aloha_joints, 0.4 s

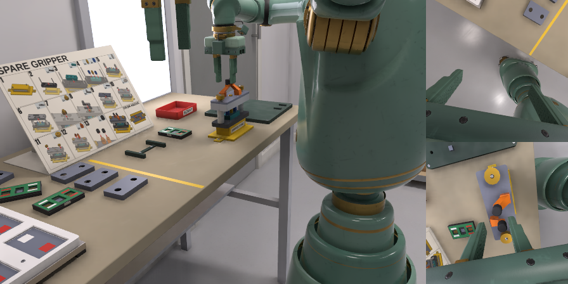R joints 93 52 -78 131 -131 121 -37, 378 -194 161, 0 -1 -100, -96 27 0, 37. L joints 16 131 11 125 162 -95 62, 338 334 323, 0 0 -100, 0 -100 0, 110. Torso joints 285. Base. Camera 109 935 400, 25 -90 -35, -97 -26 -4
[0.277, 2.291, 0.188, 2.189, 2.833, -1.666, 1.080, 1.00, 1.616, 0.899, -1.366, 2.287, -2.283, 2.112, -0.640, 0.34, 0.285, 0.000, 0.000, 0.000]

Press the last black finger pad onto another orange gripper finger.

[0.276, 2.290, 0.188, 2.188, 2.832, -1.666, 1.080, 1.00, 1.605, 0.978, -1.353, 2.367, -2.269, 2.106, -0.635, 0.34, 0.285, 0.000, 0.000, 0.000]
